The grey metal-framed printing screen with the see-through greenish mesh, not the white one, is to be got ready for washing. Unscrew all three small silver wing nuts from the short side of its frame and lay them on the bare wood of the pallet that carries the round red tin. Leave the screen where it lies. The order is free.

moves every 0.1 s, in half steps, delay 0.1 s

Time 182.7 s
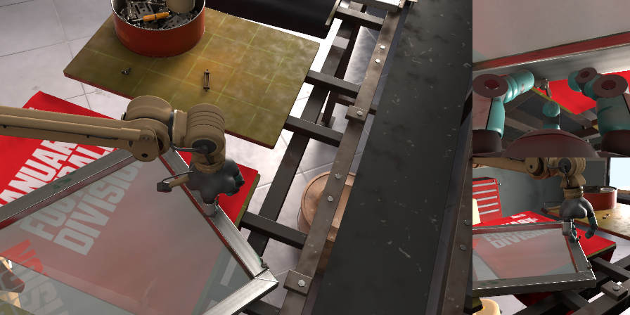C554 R500736398511599500523498597044t500467620i528516619m472516619e386671398

R500498500513610501500
R500500500513610501500
R499500499511608500500
R499498499511608500500
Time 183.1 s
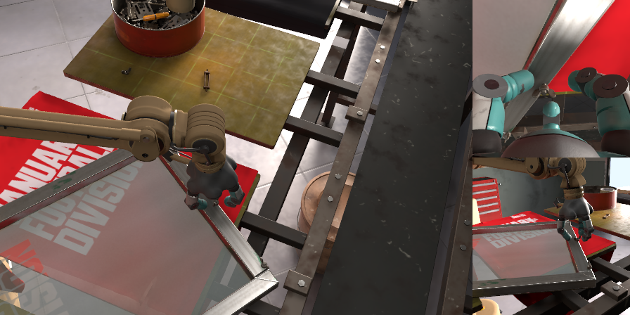C554 R500736398510599500591490541044t500467620i528516619m472516620e386671398

R500498500511608500500
R500500500511608500500
R500500500513608498500
R497498500513610498500
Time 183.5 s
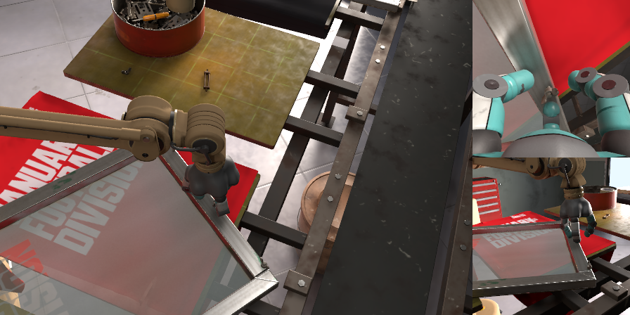C554 R500736398511599500593490464044t500467620i528516619m472516620e386671398

R499498499513610501500
R500498500513610501500
R500500500511608500500
R497500500511608500500
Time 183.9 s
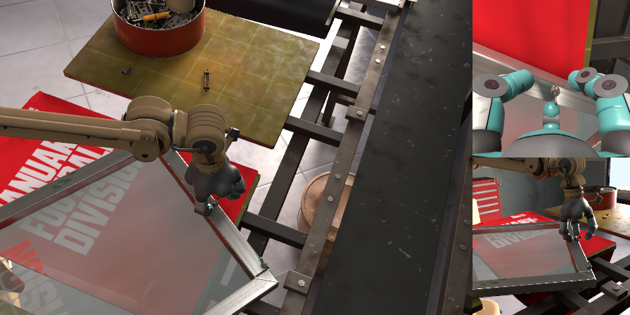C554 R500736398511599500537496407045t500467620i528516619m472516620e386671398

R497498500511608500500
R500498500511608500500
R500500500511610500500
R500500500511602500500
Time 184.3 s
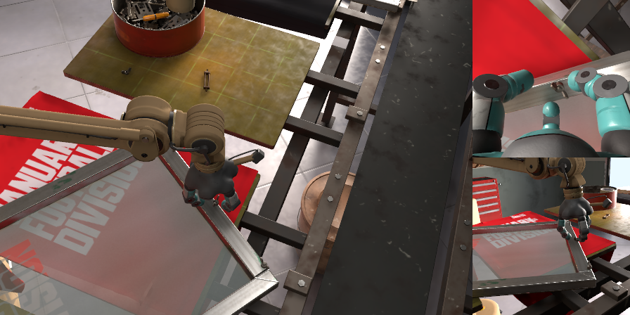C554 R500736398511599500469503405045t500467620i528516619m472516620e386671398

R500498500508564500500
R500498500503524500500
hold
hold
